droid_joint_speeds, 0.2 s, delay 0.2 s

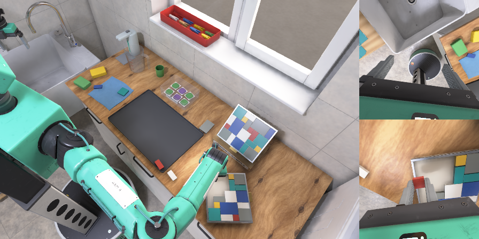R joints 58 107 -81 106 -87 66 -34, 333 -661 75, 1 0 -100, 55 -84 0, 25. L joints 104 98 -79 123 -77 112 -116, 348 506 303, 0 0 -100, 59 -80 0, 110. Torso joints 695. Base. Camera -38 -731 1065, 48 29 -83, 52 -85 0

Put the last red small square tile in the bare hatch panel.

[-0.06, -0.06, -0.14, -0.35, 0.14, -0.19, -0.29, 0.82, 0.00, 0.00, 0.00, 0.00, 0.00, 0.00, 0.00, 0.00, 0.000, 0.000, 0.000, 0.00]
